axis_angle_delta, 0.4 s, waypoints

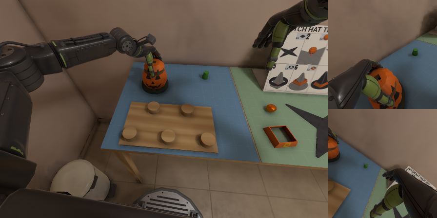R 511 -218 296, 0 0 -100, 100 0 0, 96, tips 15 -12 123, 21 106 124, 4 106 125, -13 107 122, -28 104 102. L 654 130 115, 2 -34 -94, -99 14 -8, 88, tips 15 7 124, 21 -99 126, 4 -93 125, -12 -92 122, -28 -93 108. Base. Camera 98 11 514, 61 9 -79, 15 -99 0

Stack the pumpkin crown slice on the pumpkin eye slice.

right position: 0.0 0.0 0.0
left position: 0.0 0.0 -0.2; rotation: -0.06 0.99 -0.11 0.2; gripper: 9.6; thumb: 0.0 0.6 -0.1; index: 0.0 -0.4 0.0; middle: 0.0 -0.6 0.0; ring: 0.0 -0.5 0.0; little: 0.0 -0.5 -0.2
